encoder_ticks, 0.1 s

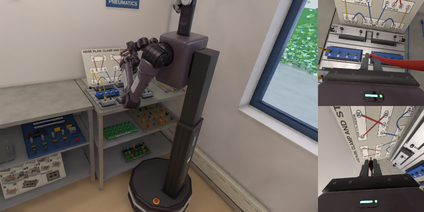R joints 24 15 0 107 -64 -55 -13, 632 -153 1113, 76 31 -56, -63 15 -77, 13. L joints 17 8 -34 113 -59 -83 80, 478 -28 1001, 56 -21 -80, -31 -95 4, 12. Torso joints 816. Base. Camera -457 1032 1612, 43 -75 -51, -82 -56 14
2320,2218,2046,3260,1319,1422,1900,13,2236,2135,1659,3331,1382,1103,2955,12,816,0,0,2048

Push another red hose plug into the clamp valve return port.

2343,2165,2027,3192,1305,1393,1955,0,2192,2145,1701,3364,1387,1077,2960,0,815,0,0,2048
